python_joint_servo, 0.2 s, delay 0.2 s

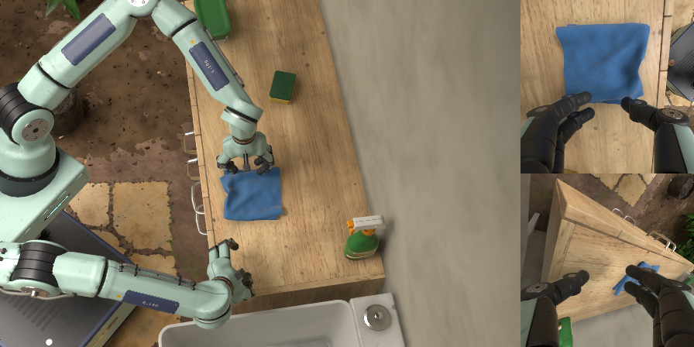R joints -33 84 -18 41 -115 -77 56, 646 297 882, -20 59 -78, -87 27 42, 60, tips 0 -42 176, 15 40 178, -15 40 178. L joints 75 44 61 104 -89 74 40, 497 532 879, 2 2 -100, -71 -70 -3, 46, tips 0 34 176, 15 -35 178, -15 -33 178. Torso joints 527. Camera 1002 -119 2509, -25 36 -90, 81 59 1
right.servo_j([-0.574, 1.468, -0.322, 0.707, -2.006, -1.344, 0.983])
right.gripper.move(0.060)
right.move_thumb(0.000, -0.042, 0.176)
right.move_index(0.015, 0.040, 0.178)
right.move_middle(-0.015, 0.040, 0.178)
left.servo_j([1.303, 0.761, 1.069, 1.818, -1.549, 1.287, 0.692])
left.gripper.move(0.046)
left.move_thumb(0.000, 0.034, 0.176)
left.move_index(0.015, -0.035, 0.178)
left.move_middle(-0.015, -0.033, 0.178)
torso.move(0.527)

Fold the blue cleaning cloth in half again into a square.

right.servo_j([-0.573, 1.469, -0.322, 0.707, -2.006, -1.344, 0.983])
right.move_middle(-0.015, 0.041, 0.178)
left.servo_j([1.260, 0.735, 1.079, 1.897, -1.563, 1.273, 0.814])
left.gripper.move(0.048)
left.move_thumb(0.000, 0.037, 0.177)
left.move_middle(-0.015, -0.034, 0.178)
